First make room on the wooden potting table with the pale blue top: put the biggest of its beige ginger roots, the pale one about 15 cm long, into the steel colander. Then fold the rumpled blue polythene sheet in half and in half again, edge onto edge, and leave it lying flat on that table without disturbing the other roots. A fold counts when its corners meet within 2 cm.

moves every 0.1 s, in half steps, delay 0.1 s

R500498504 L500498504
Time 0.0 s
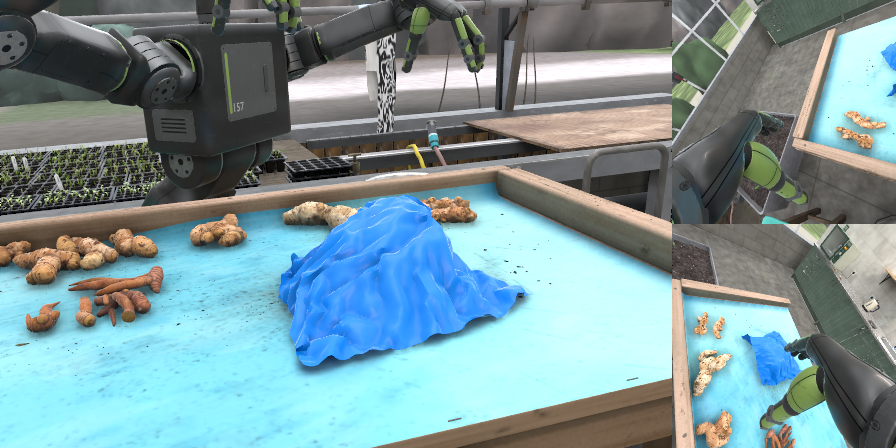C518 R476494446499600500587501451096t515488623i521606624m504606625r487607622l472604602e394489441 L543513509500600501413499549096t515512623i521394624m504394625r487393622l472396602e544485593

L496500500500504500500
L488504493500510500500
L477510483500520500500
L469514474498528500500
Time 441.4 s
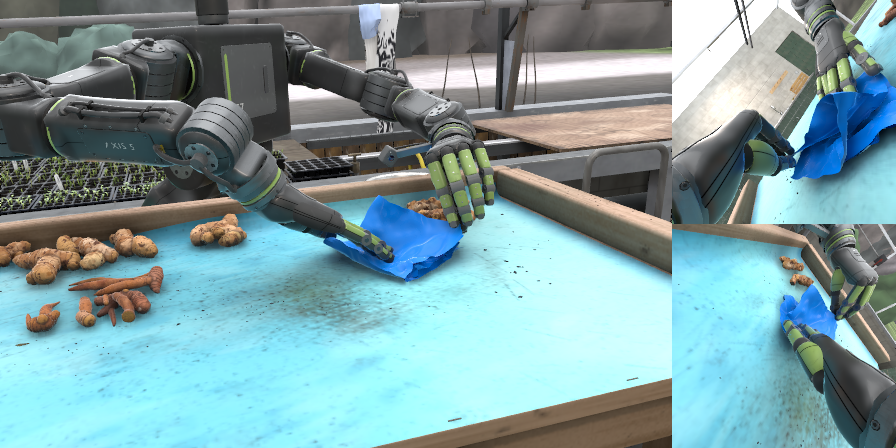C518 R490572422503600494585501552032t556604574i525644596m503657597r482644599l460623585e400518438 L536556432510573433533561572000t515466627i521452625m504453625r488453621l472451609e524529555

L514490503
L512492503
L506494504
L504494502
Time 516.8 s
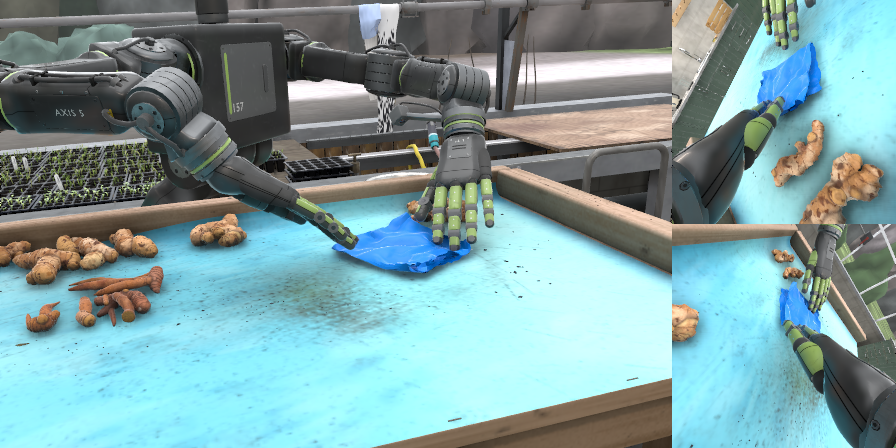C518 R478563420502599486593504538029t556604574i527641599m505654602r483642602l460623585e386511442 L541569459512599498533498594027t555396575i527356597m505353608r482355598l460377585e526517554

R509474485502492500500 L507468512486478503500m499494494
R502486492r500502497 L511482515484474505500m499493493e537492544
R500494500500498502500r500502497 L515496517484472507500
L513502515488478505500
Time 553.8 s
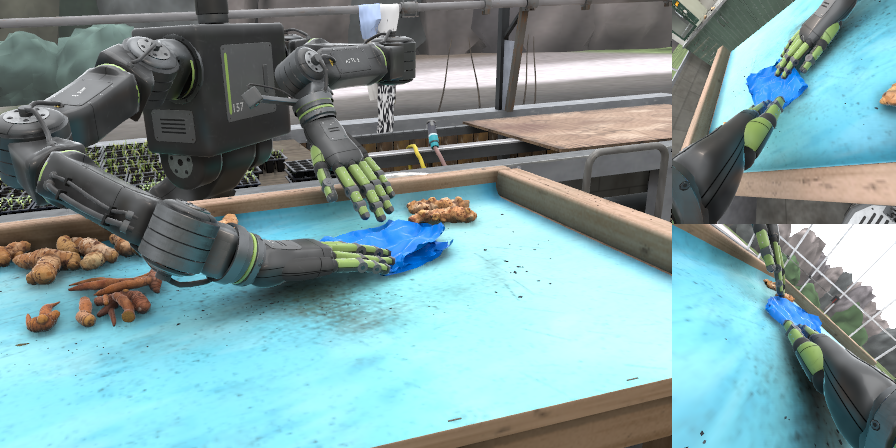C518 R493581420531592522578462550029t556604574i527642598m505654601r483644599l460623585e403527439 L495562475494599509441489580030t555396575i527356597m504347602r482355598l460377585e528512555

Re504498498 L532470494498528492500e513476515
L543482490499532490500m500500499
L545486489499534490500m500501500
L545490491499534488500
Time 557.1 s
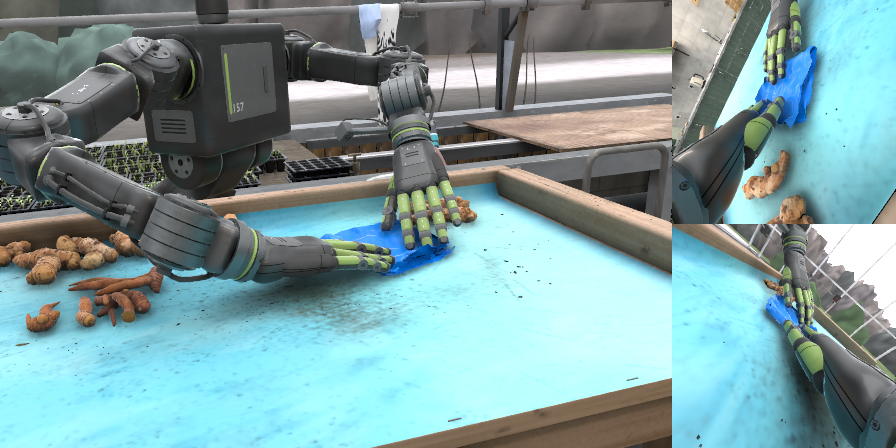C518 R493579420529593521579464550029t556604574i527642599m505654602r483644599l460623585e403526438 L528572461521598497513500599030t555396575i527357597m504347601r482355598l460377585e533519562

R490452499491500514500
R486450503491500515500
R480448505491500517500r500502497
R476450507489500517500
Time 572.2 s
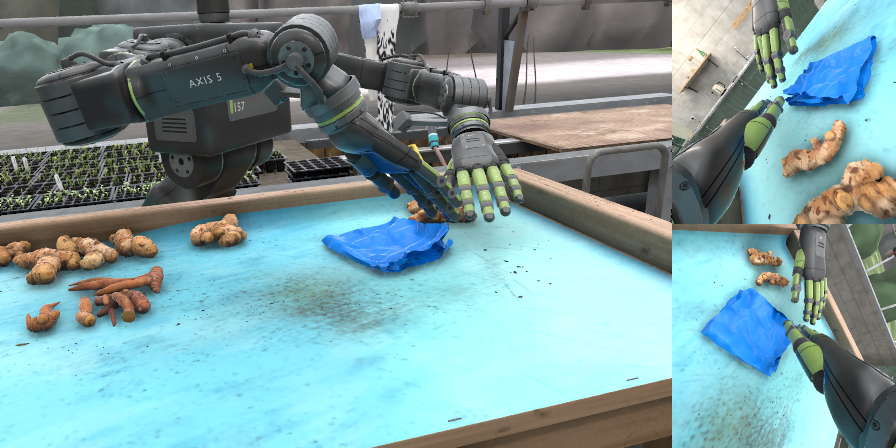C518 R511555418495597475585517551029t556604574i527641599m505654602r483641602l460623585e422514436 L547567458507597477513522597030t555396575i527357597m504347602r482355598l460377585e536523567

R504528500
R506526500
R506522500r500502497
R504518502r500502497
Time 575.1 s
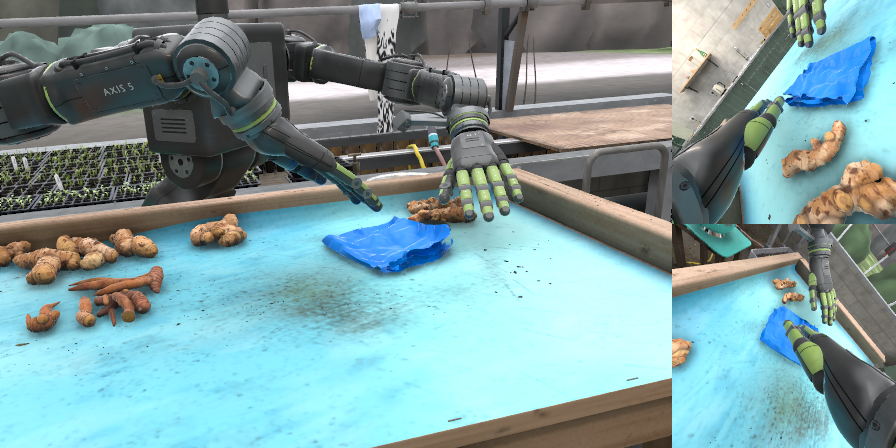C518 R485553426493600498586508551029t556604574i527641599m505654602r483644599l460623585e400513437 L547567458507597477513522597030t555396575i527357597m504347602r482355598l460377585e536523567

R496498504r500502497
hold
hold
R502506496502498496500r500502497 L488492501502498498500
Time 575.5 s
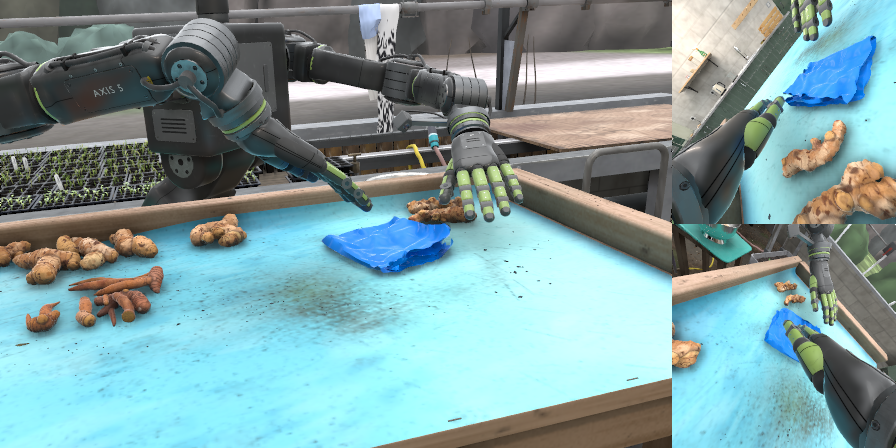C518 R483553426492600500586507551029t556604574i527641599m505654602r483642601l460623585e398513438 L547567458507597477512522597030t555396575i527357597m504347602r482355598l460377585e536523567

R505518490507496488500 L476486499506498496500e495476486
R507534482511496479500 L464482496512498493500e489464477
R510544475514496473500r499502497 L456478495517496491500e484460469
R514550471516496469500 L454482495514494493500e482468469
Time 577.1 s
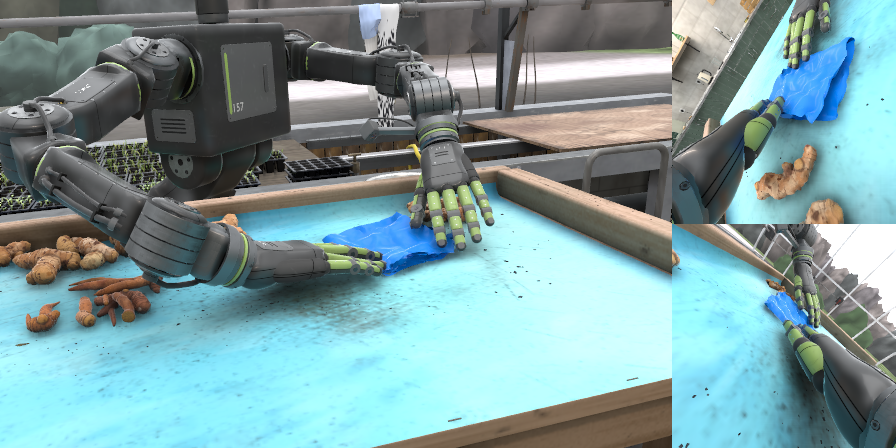C518 R490580416529593522577464553029t556604574i527643598m505654602r483643601l460623585e405526438 L537572456515599492509507599030t555396575i527357597m504347602r482355598l460377585e531518560

L502510504
L500506504
hold
R500500502 Li499501501
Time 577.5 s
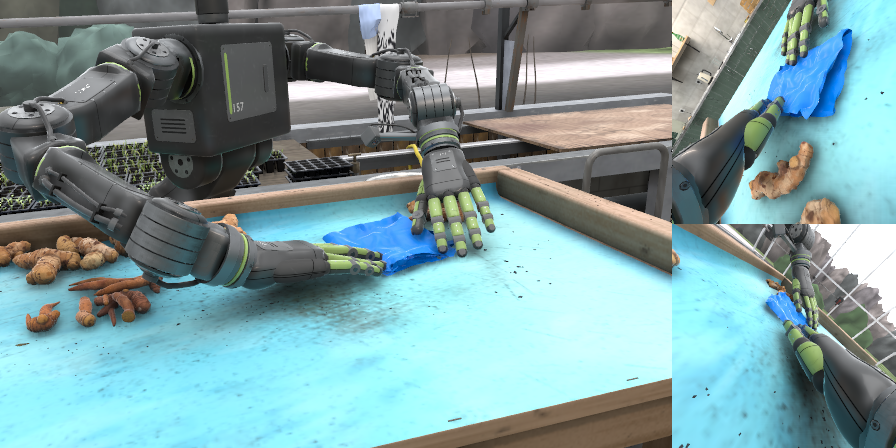C518 R490580416529593522577464553029t556604574i527643598m505654602r483643600l460623585e405526438 L537574456515599491509507599030t555396575i527356596m504346602r482355598l460377585e531520560

hold
Li499501502
hold
L498498502
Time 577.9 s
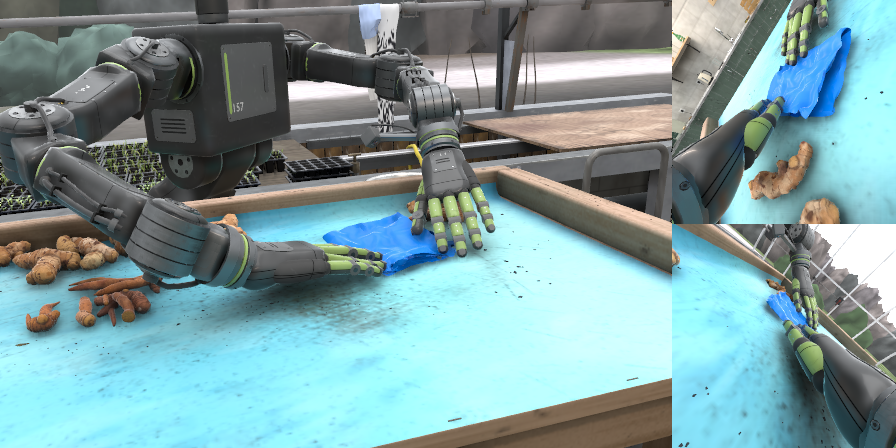C518 R490580416529593522577464553029t556604574i527643598m505654602r483643600l460623585e405526438 L537574456515599491509508599031t555396575i527356596m504346601r482355598l460377585e531520560

L496498500i500502502
L492500500i500502502
L490500499i500502502
L488500499
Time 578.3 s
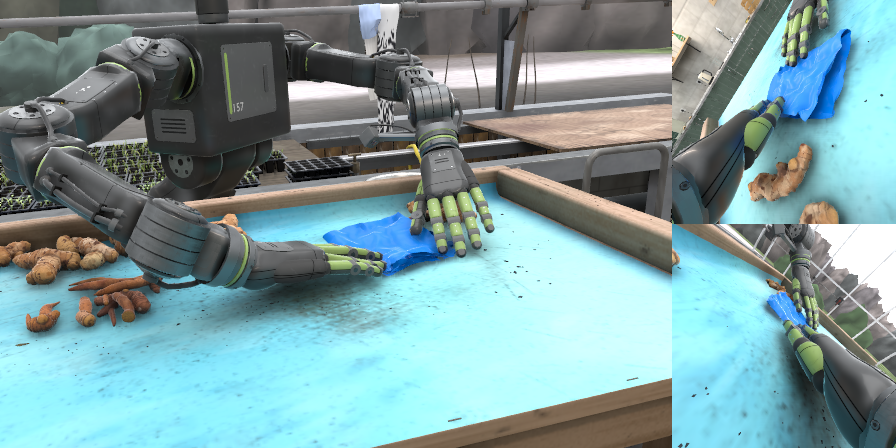C518 R490580416529593522577464553029t556604574i527643598m505654602r483643600l460623585e405526438 L536574456515599491509508599030t555396575i526356596m504346602r482355598l460377585e531520560

L490500499m501501501
Li502502502
L496500502
Li503501502
hold
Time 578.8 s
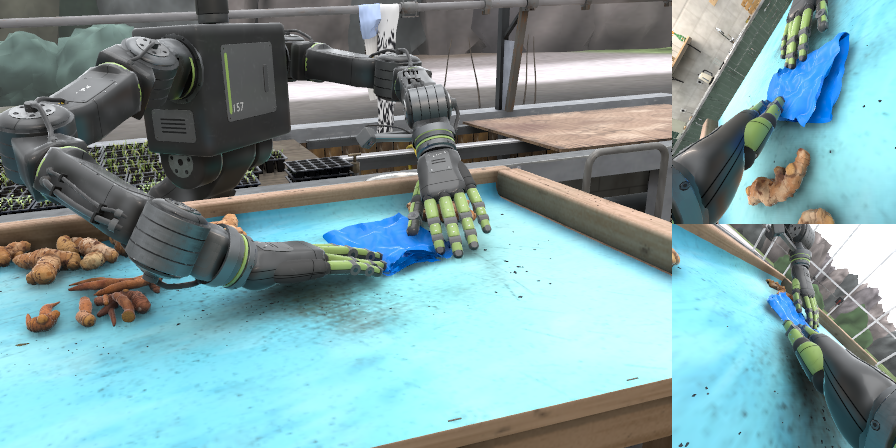C518 R490580416529593522577464553029t556604574i527642598m505654602r483643600l460623585e405526438 L535574455515598491509508599030t555396575i525357597m504347602r482355598l460377585e531520559

hold
Li502502502
Li503502501
L498498504
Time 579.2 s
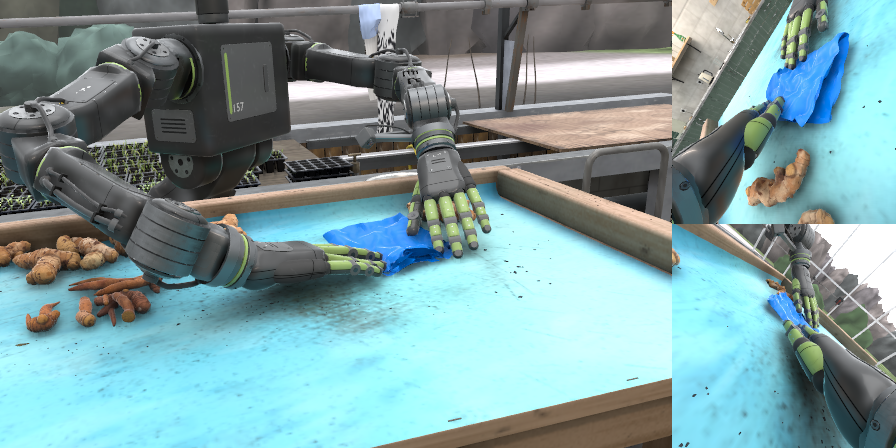C518 R490580416529593522577464553029t556604574i527642598m505654602r483643600l460623585e405526438 L535574455515598491509508599030t555396575i526356597m504347602r482355598l460377585e531520559

L498492506m501500500
L500484506
L500476506
L500468506i499499500
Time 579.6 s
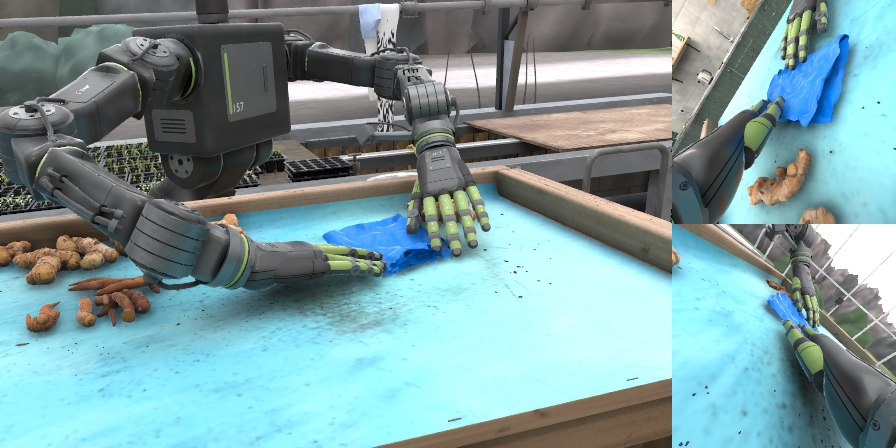C518 R490580416529593522577463553029t556604574i527642598m505654602r483643600l460623585e405526438 L535573455515599491509507599029t555396575i529358598m505347602r482355598l460377585e531519559

L500464504i498499499m499500500
L500462504
L500464504e500476500
R498492504 L512476507496502502500
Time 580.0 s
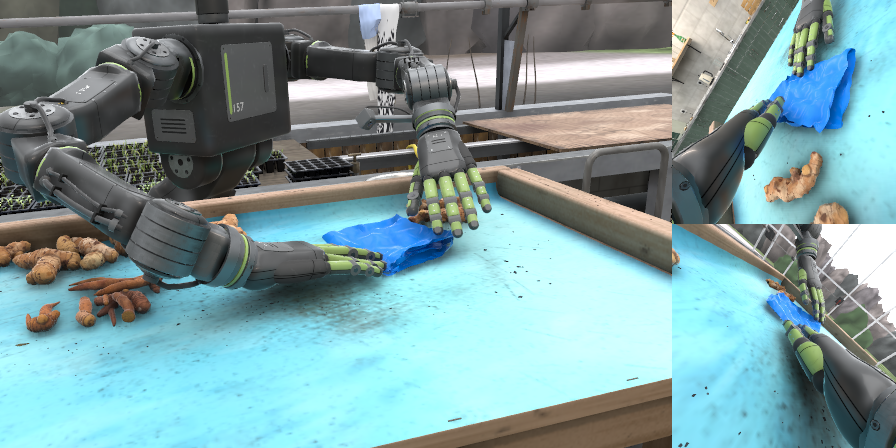C518 R490580416529593522577464553029t556604574i527642598m505654602r483643600l460623585e405526438 L535566456515599492509507599029t555396575i527357597m504347602r482355598l460377585e532516560

R498484504 L527492510490502503500
R500474502 L539508512486504507500
R502466504r499502497 L541514512483506509500
R498462506498500504500 L537514510486504507500
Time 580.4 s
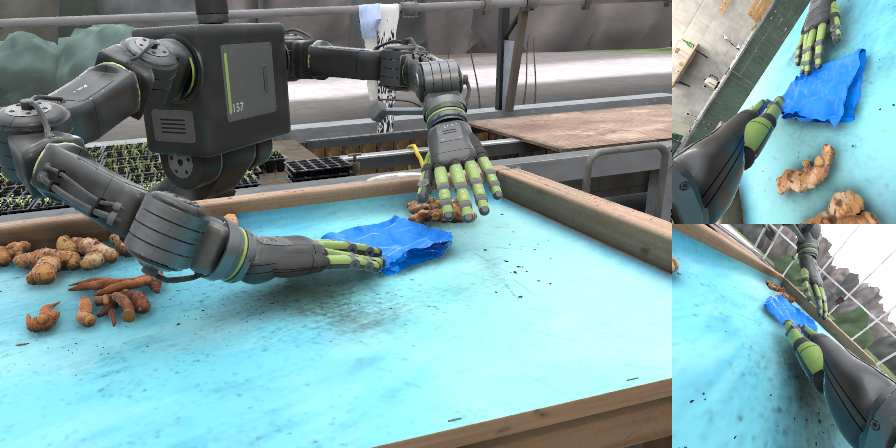C518 R490577416528593522577464553029t556604574i527642599m505654602r483642601l460623585e404525438 L540564457512598485511513598029t555396575i527357597m504347602r482355598l460377585e535517563

R496460508498500506500 L527512510490502505500
R491456515493502514500r500503497 L514504507494502502500
R488452525489504521500 L506502504
R488448529484504525500 L502496502498500500500
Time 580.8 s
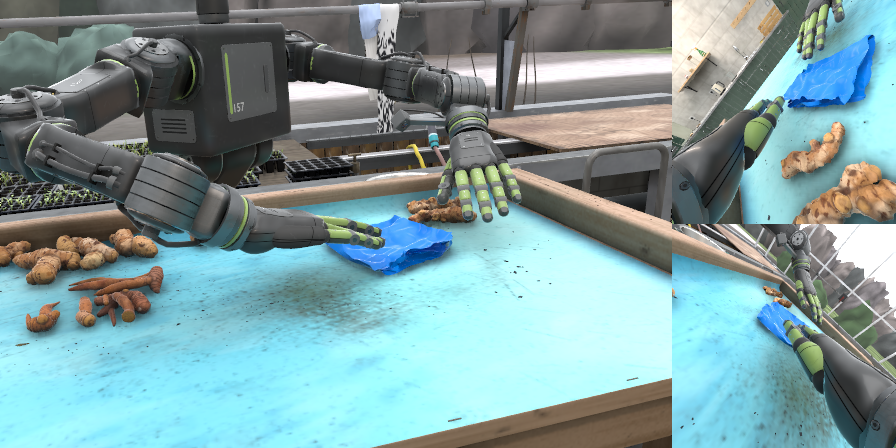C518 R489570418523595519579470554029t556604574i527641599m505654602r483642601l460623585e402521438 L546567458508597477513522597029t555396575i527357597m504347602r482355598l460377585e536522567

R486448531484504527500r500502497e488470499
R486450531486506527500r500502497e492472500
R486450529486506527500
R488460525489504521500r500502497
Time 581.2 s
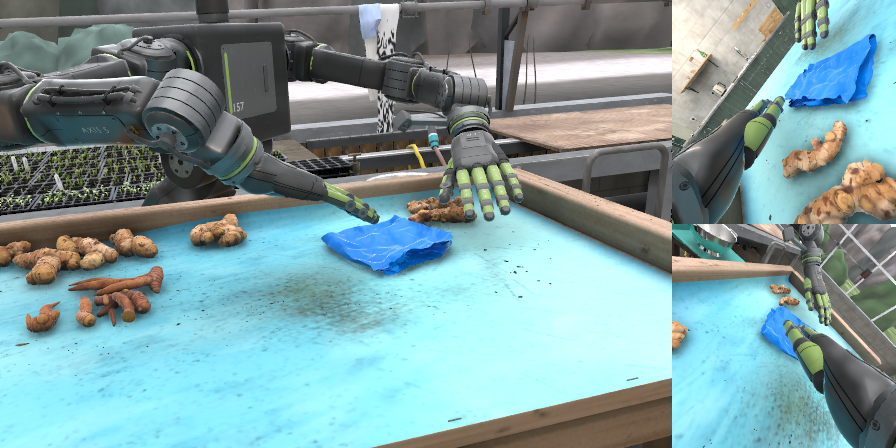C518 R486559423504600507585492553029t556604574i527641599m505654602r483643600l460623585e398515438 L547566458507597477513522597029t555396575i527357597m504347602r482355598l460377585e536522567

R493470518491502515500
R495484510495502510500
R498492506r500502497
R500496504
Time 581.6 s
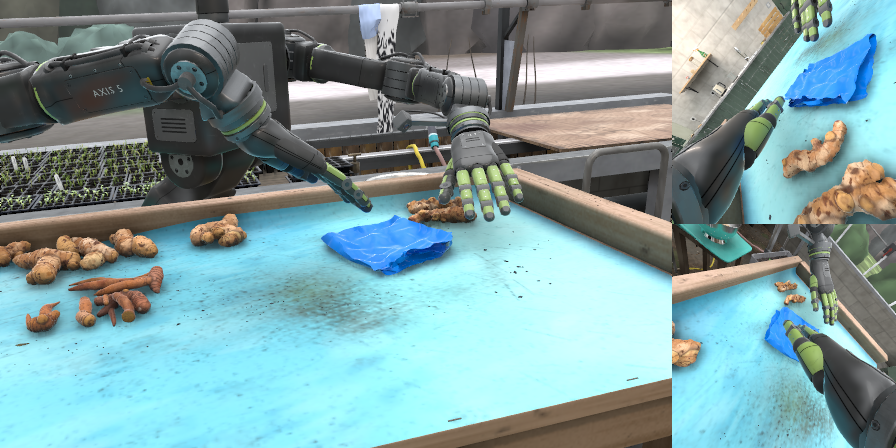C518 R483553426492600500586507551029t556604574i527641599m505654602r483642601l460623585e398513438 L547567458508597477513522597029t555396575i527357597m504347602r482355598l460377585e536522567

hold
Rr499502497
L504500504
L514504503498500498500
Rr500503497 L524510501
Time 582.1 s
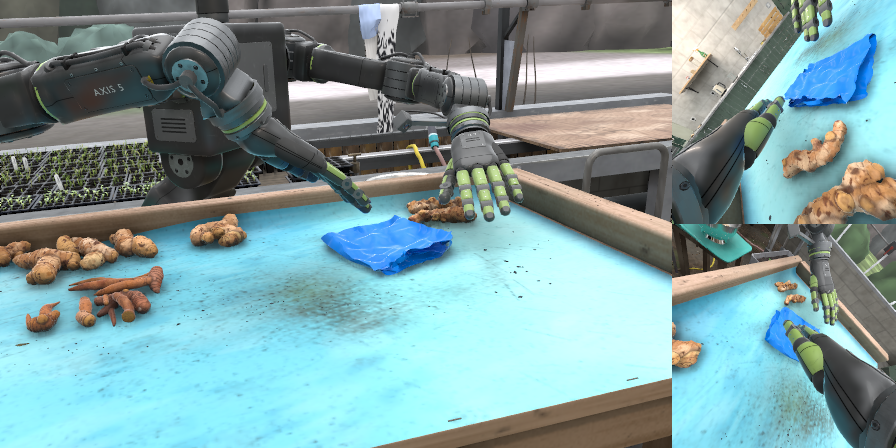C518 R483553426492600500586507551029t556604574i527641599m505654602r483641602l460623585e398513438 L547567458508597477513522597029t555396575i527357597m504347602r482355598l460377585e536523567

L532514502498500498500
L534516500496502496500
Rr500502497 L536514500496502494500e487500481
Rr500502497 L538514500e481496477
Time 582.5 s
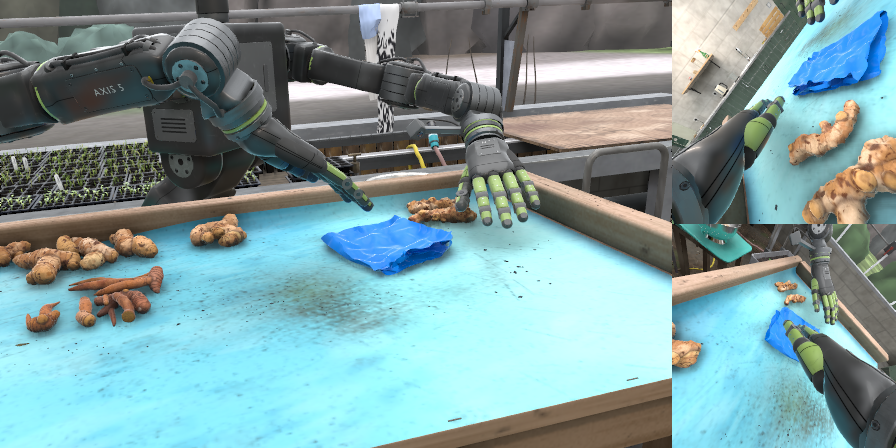C518 R483553426492600500586507551029t556604574i527641599m505654602r483644599l460623585e398513438 L554570457509596475514524596029t555396575i527357597m504347602r482355598l460377585e534525565

L538512500496500496500
Rr500502497 L530512500496500496500
L524510501
L512504503
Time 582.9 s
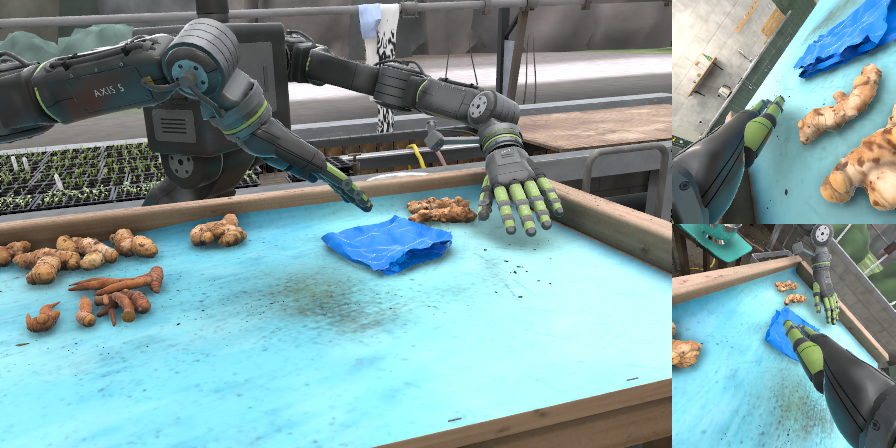C518 R483553426492600500586507551029t556604574i527641599m505654602r483643601l460623585e398513438 L562573456512595473515525596029t555396575i527357597m504347602r482355598l460377585e531526561

Rr500502497 L502500504
hold
hold
R508498496498500498500r499502497
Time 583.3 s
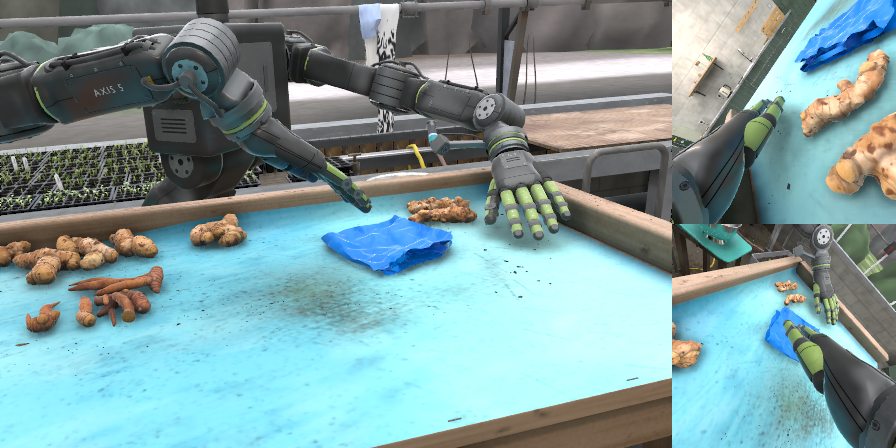C518 R483553426492600500586507551029t556604574i527641599m505654602r483641602l460623585e398513438 L564574456513595473515525596029t555396575i527357597m504347602r482355598l460377585e529526559

R519500489498502496500
R535504478498504492500
R552506465499506490500r500503497
R565508458499506488500
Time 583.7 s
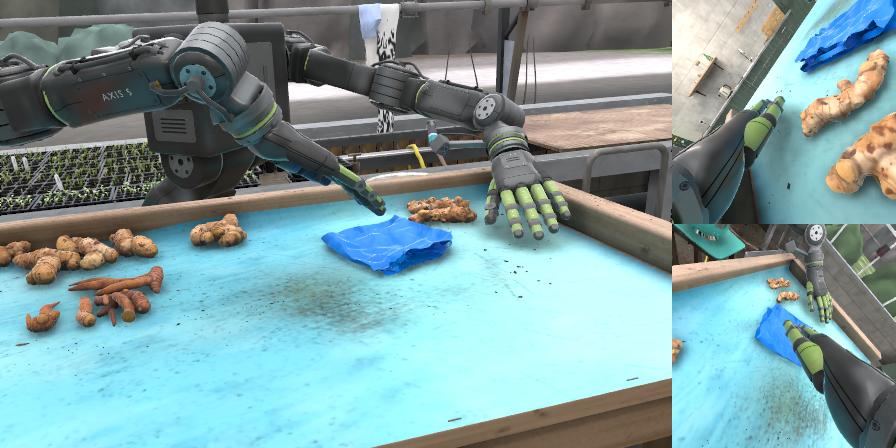C518 R489554422496600500587504549029t556604574i527641599m505654602r483641603l460623585e402514437 L564574456513595473515525596029t555396575i527357597m504347602r482355598l460377585e529526559

R573510452499506486500e569510492
R575512450499508484500r500502497
R573512452497508484500r500502497
R564516460497508484500
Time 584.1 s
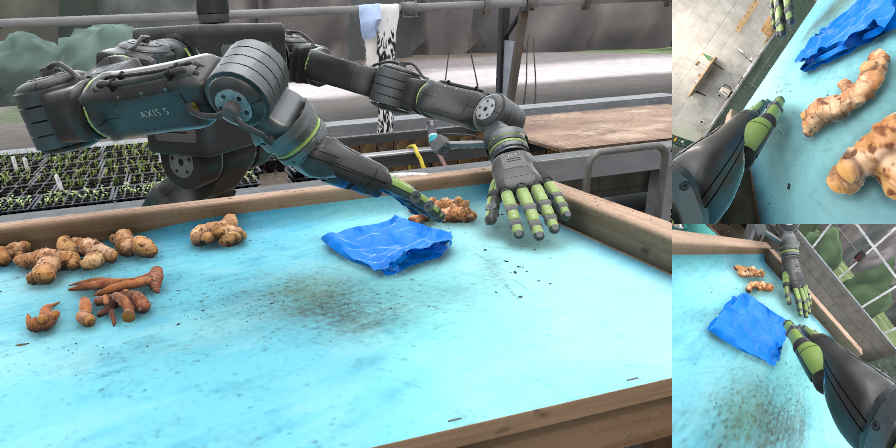C518 R506557412506600500589494544029t556604574i527641599m505654602r483643600l460623585e416516436 L564574456513595473515525596029t555396575i527357597m504347602r482355598l460377585e529526559

R556518467497506484500r500502497
R546522475497506484500
R537526482497506486500
R535528486497506486500r500502497
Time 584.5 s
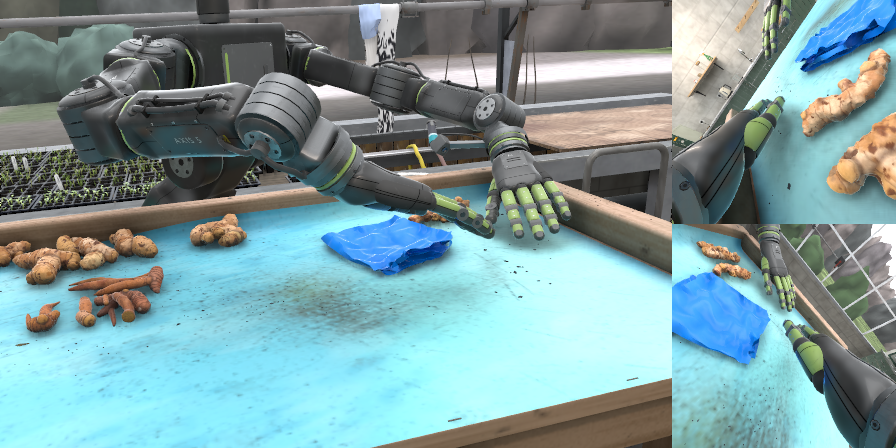C518 R518562405517598498590485540029t556604574i527641599m505654602r483642601l460623585e427520437 L564574456513595473515525596029t555396575i527357597m504347602r482355598l460377585e529526559

R535530488497506484500
R533530488497506482500
R533532488497506482500r499503497
R533532490497506484500
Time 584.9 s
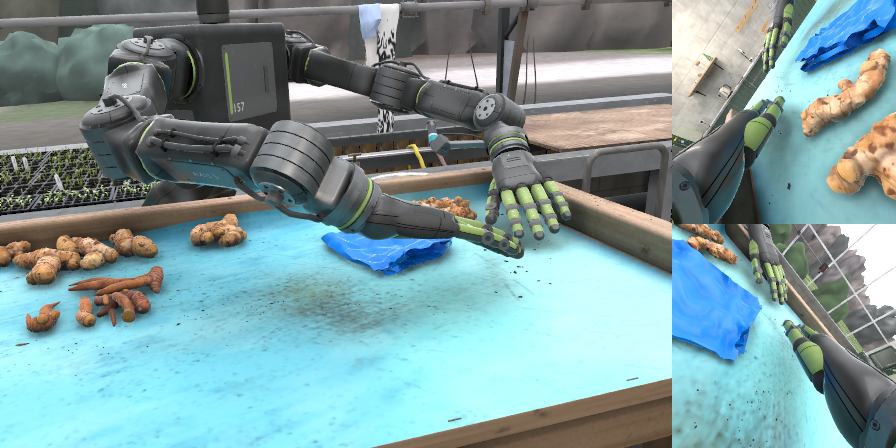C518 R526568401529596496589474536029t556604574i527641599m505654602r483641602l460623585e433525439 L564574456513595473515525596029t555396575i527357597m504347602r482355598l460377585e529526559

R533530492497506484500
R525524491497504488500r500502497
R516516495498504492500r500502497
R508506500498502494500
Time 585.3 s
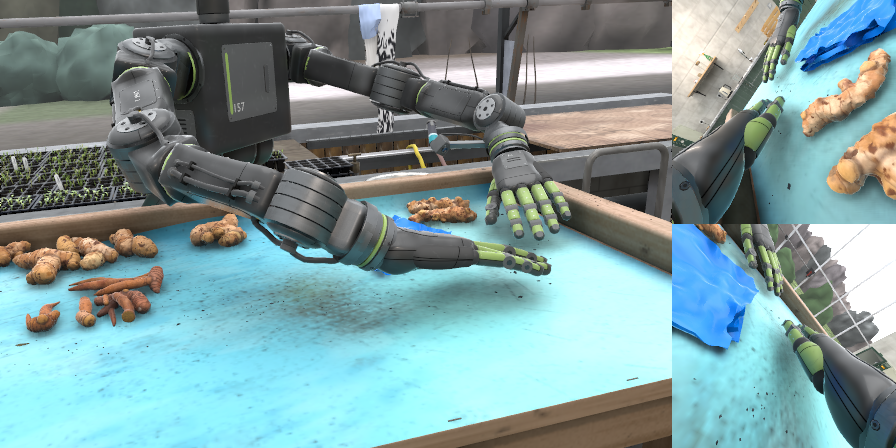C518 R533575399538592494588466534029t556604574i527641599m505654602r483643600l460623585e439530441 L564574456513595473515525596029t555396575i527357597m504347602r482355598l460377585e529526559

Rr500502497 L498496506
hold
hold
Rr500502497
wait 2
Rr500503497
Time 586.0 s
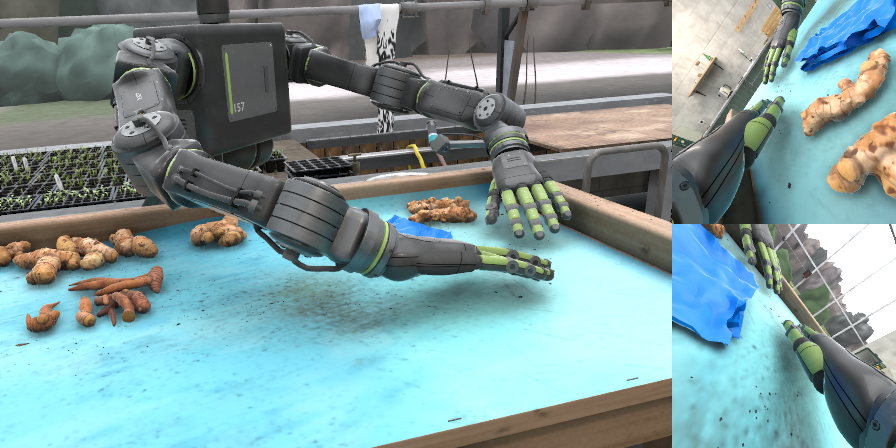C518 R534576399540591494587464533029t556604574i527641599m505654602r483641602l460623585e440532442 L564574456513595473515525596029t555396575i527357597m504347602r482355598l460377585e529526559

hold
hold
Rr499502497 L496488506500502500500
R498494504500502500500r499502497 L496476508502502500500
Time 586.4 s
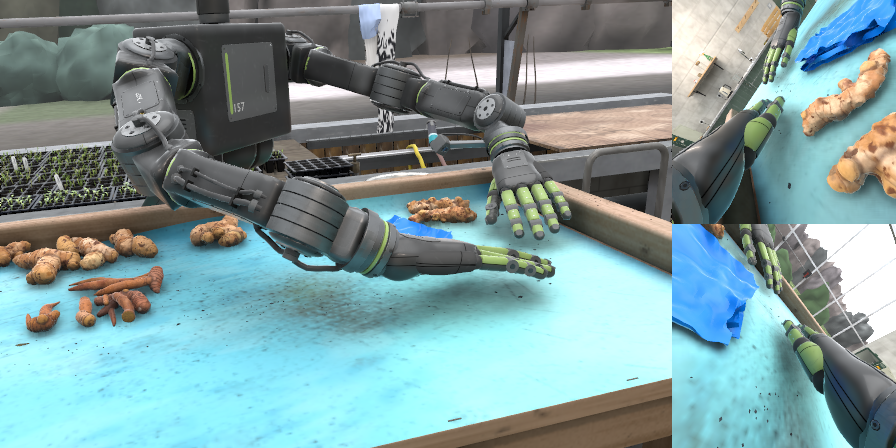C518 R534575399540591494587464533029t556604574i527641599m505654602r483644599l460623585e440532442 L564574456513595473515525596029t555396575i527357597m504347602r482355598l460377585e529526559

R500490506498506500500 L495458512508500500500
R502486508496512500500r500502497e473494490 L493442518512500501500
R503478510494520500500 L494426526514500503500
R505472512492528500500 L500418536516500503500
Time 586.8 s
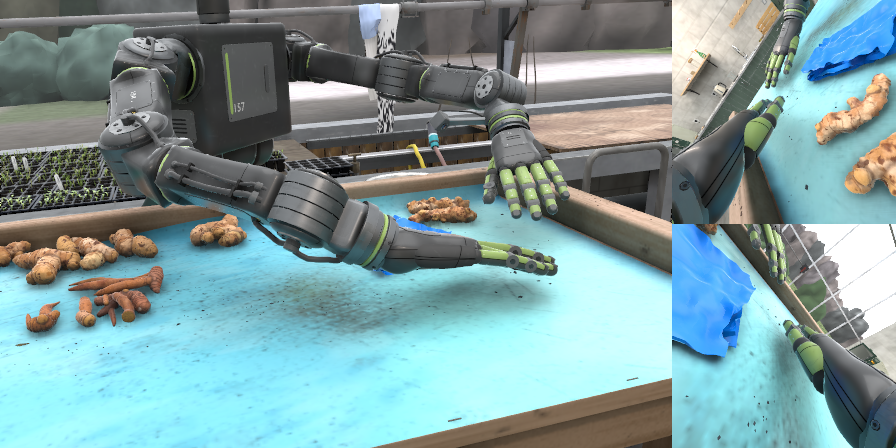C518 R534574399539591490589465528029t556604574i527641599m505654602r483643601l460623585e436531441 L563565459512597479516519597029t555396575i527357597m504347602r482355598l460377585e531521560

R509470515490530499500r500502497 L505418544518502501500
R509468515490530497500 L507424547518502501500
R509472515492530498500 L510436543516500501500
R509476515494530498500r500503497 L506446536514500501500
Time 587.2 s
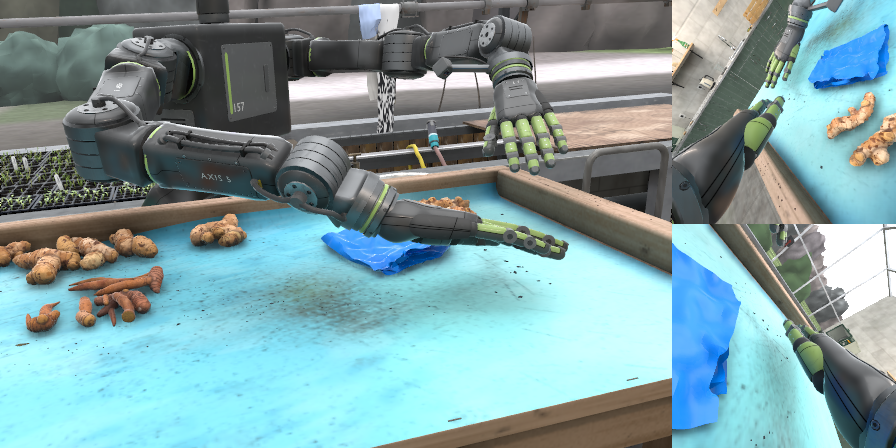C518 R536568400536590475593466510029t556604574i527641599m505654602r483642602l460623585e427526438 L564549468511599491516507598029t555396575i527357597m504347602r482355598l460377585e535510564

R511480517494528500500 L504460526510500501500e494466496
R511484515492528500500 L503474518506500500500
R509488511492522500500r500502497 L501484512504500500500
R502494506r499502497
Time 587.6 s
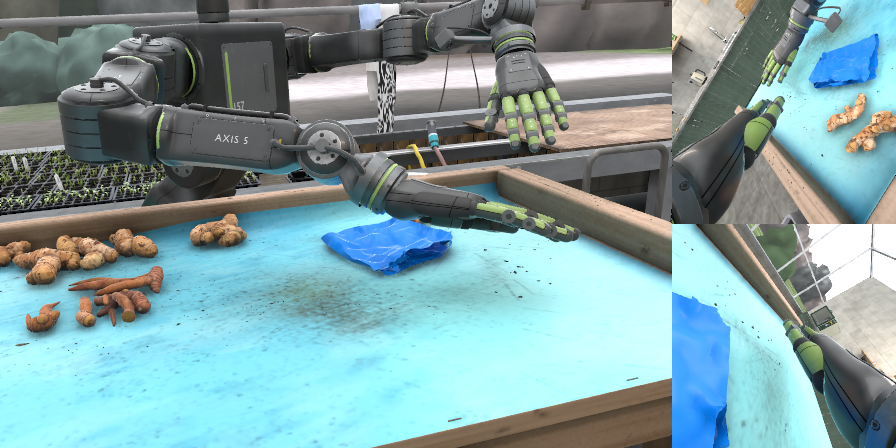C518 R538565403530588463593465493029t556604574i527641599m505654602r483644599l460623585e426520437 L566541472511599498516500599029t555396575i527357597m504347602r482355598l460377585e535503564

hold
Rr500502497
hold
R500496502
R502498504500504500500r500502497
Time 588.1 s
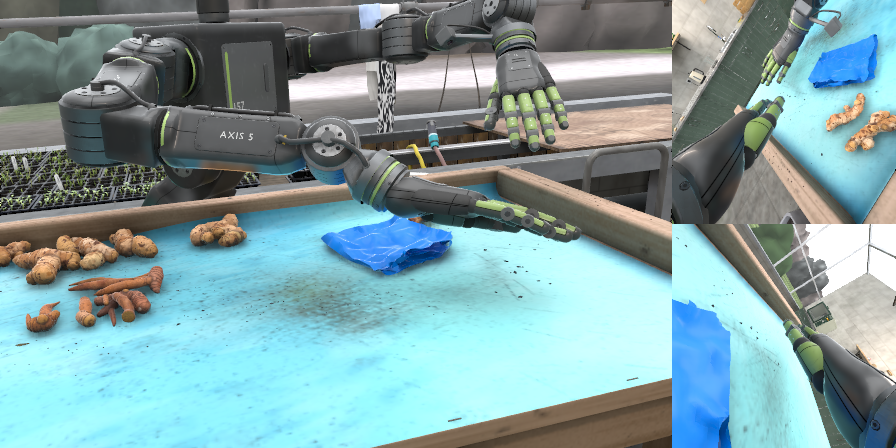C518 R538565403529588462593465491029t556604574i527641599m505654602r483642601l460623585e426521437 L565541472510599499516500599029t555396575i527357597m504347602r482355598l460377585e535502564

R505498510496514500500
R511500515492526502500
R515502515490532501500r499502497
R515504515490532501500
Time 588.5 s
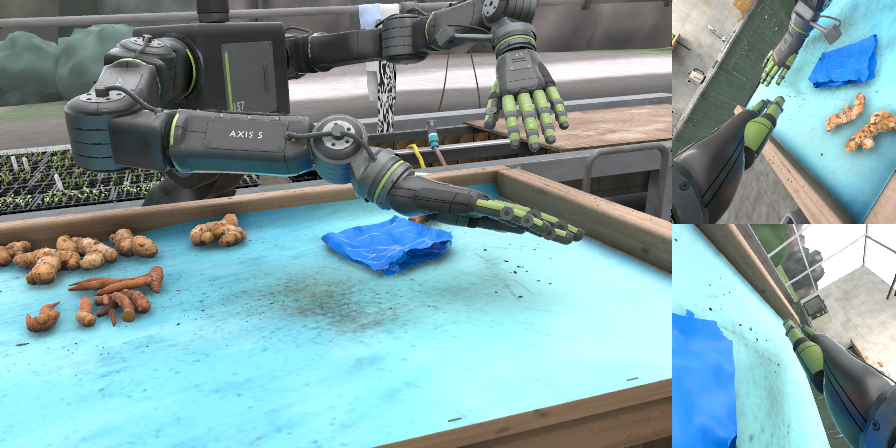C518 R539565404524587457592465482029t556604574i527641599m505654602r483642602l460623585e429524438 L565541472510599499516500599029t555396575i527357597m504347602r482355598l460377585e535502564

R515506515490532501500
R515508515490532501500r500503497
R515508515490532503500
R513508515492528504500
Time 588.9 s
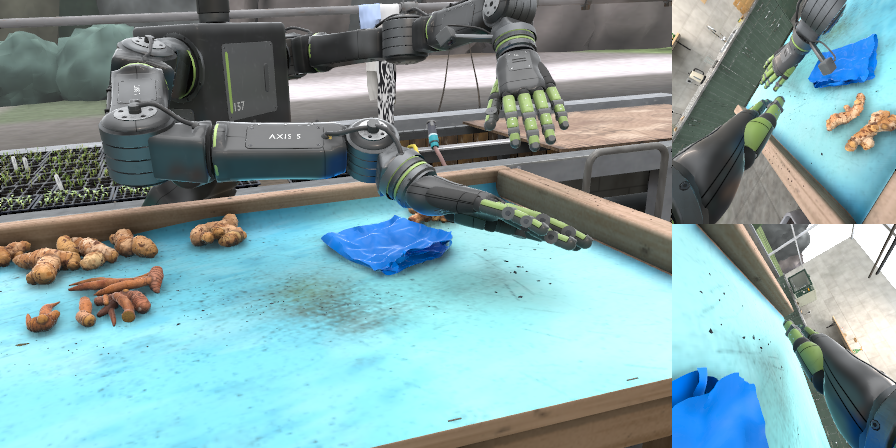C518 R542567406512584446586464463029t556604574i527641599m505654602r483641602l460623585e437529441 L566541472510599499516500599029t555396575i527357597m504347602r482355598l460377585e535502564

R511504513494522502500r500502497
R506502508494514502500r500502497
R502500506496506502500
Rr500502497
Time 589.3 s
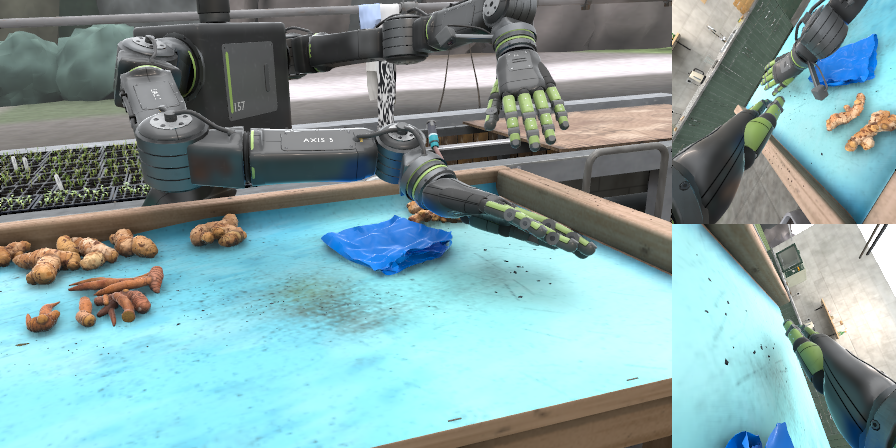C518 R544568408502581441579463451029t556604574i527641599m505654602r483643600l460623585e446532444 L566541472510599499516500599029t555396575i527357597m504347602r482355598l460377585e535502564

R500496502500500500500
hold
R498496504500502500500r500502497
R492496504500506502500
R486494501498512504500
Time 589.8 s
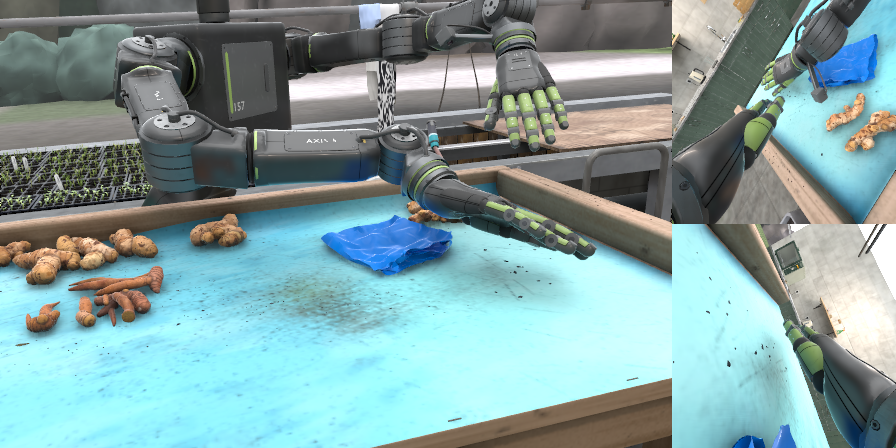C518 R544568408500581441578463450029t556604574i527641599m505654602r483642602l460623585e447532445 L566541472510599499516500599029t555396575i527357597m504347602r482355598l460377585e535502564

R478492497496520508500r499502497
R470490494495526510500
R466490494495530512500
R466492496495532512500r500503497
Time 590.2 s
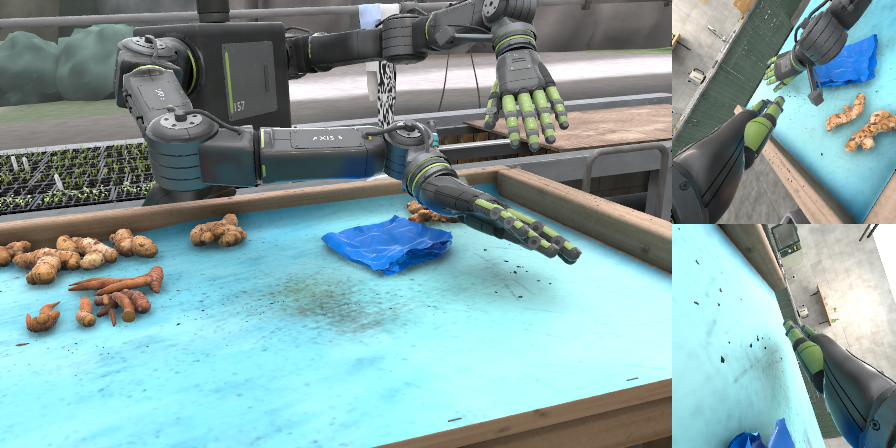C518 R539567406488579440573465441029t556604574i527641599m505654602r483641603l460623585e449532446 L566541472510599499516500599029t555396575i527357597m504347602r482355598l460377585e535502564

R466494498495530512500
R472494500497526510500
R482496501498516506500r500502497
Rr500502497
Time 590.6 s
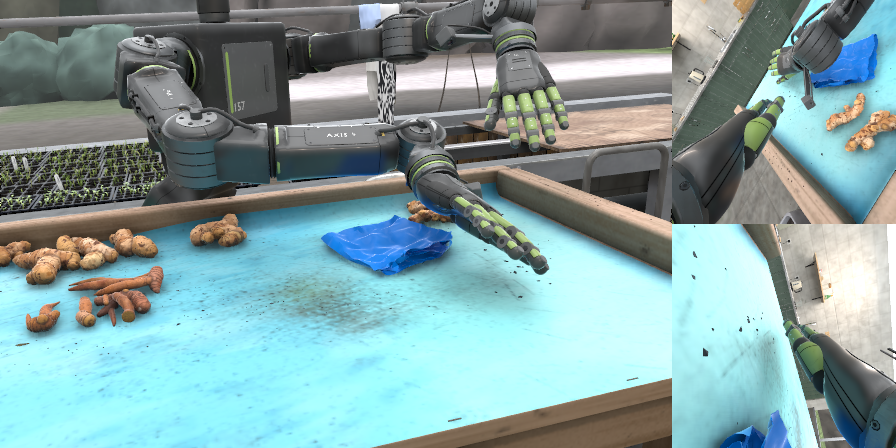C518 R532566405469576442561469427029t556604574i527641599m505654602r483643600l460623585e454532448 L566541472510599499516500599029t555396575i527357597m504347602r482355598l460377585e535502564

R498498502500502502500
Rr500502497
hold
hold
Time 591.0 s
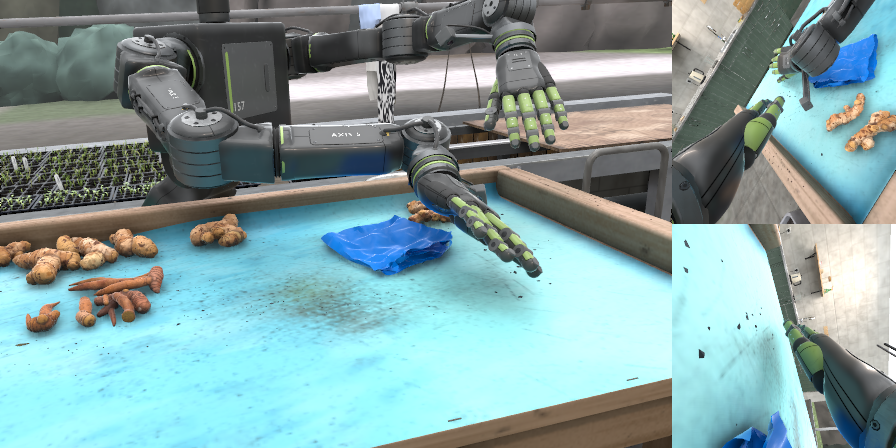C518 R531566405467575443559469425029t556604574i527641599m505654602r483642601l460623585e455532448 L566541472510599499516500599029t555396575i527357597m504347602r482355598l460377585e535502564

Rr500502497
hold
R500498500
Rr499503497
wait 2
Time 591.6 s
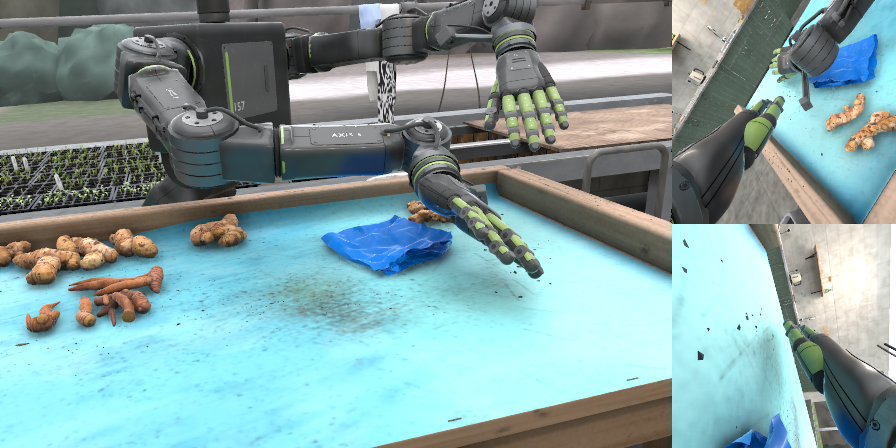C518 R531567405467575443559469425029t556604574i527641599m505654602r483641602l460623585e455532449 L566541472510599499516500599029t555396575i527357597m504347602r482355598l460377585e535502564

R486496503500512504500r500502497
R474498504497524510500r500502497
R470498504497528512500
R470500502499528512500r500502497
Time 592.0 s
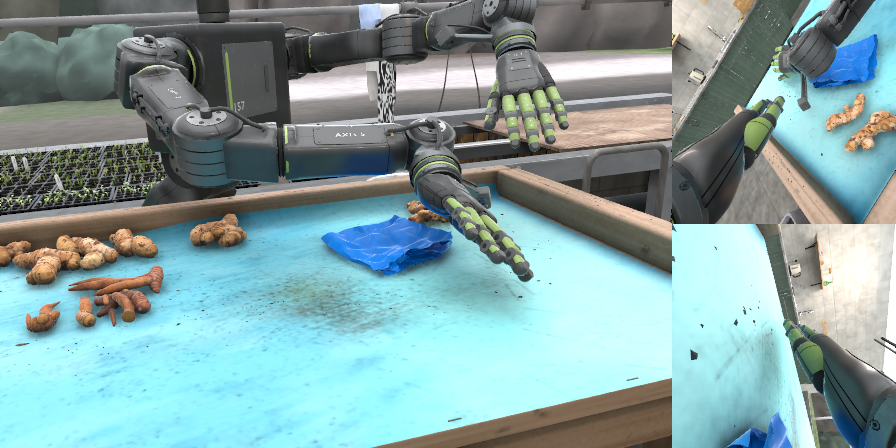C518 R528566405459573445553470421029t556604574i527641599m505654602r483643600l460623585e457532450 L566541472510599499516500599029t555396575i527357597m504347602r482355598l460377585e535502564

R476498503500524508500
R484498503498516506500
R492496504r500502497
R496496502500502502500
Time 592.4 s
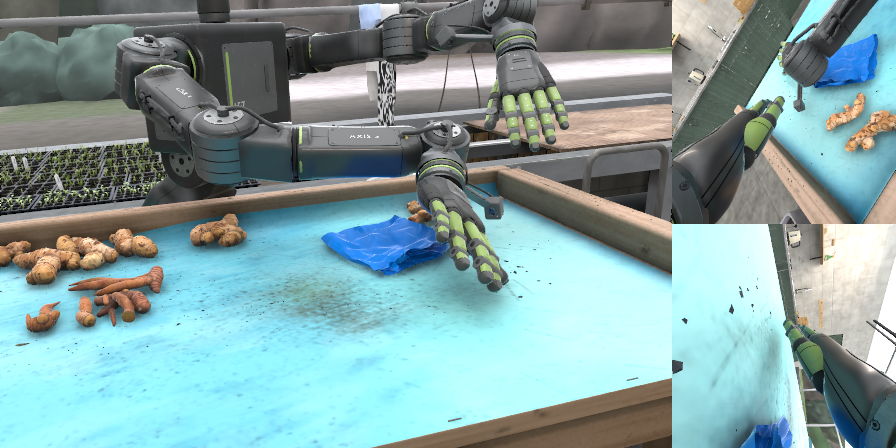C518 R523567405446570453541473413029t556604574i527641599m505654602r483642601l460623585e461532453 L566541472510599499516500599029t555396575i527357597m504347602r482355598l460377585e535502564

hold
Rr500503497
R500496504
R500494506498496502500
